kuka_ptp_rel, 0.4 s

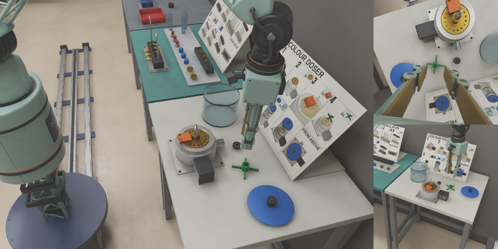R joints 29 42 92 0 48 -6, 758 -404 154, -2 1 -100, 39 92 0, 48. Torso joints 165. Base. Camera 426 -978 786, 18 71 -68, 97 -24 1

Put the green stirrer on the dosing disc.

PTP_REL {A1 -0.07, A2 4.12, A3 0.12, A4 -0.12, A5 -4.07, A6 0.71}
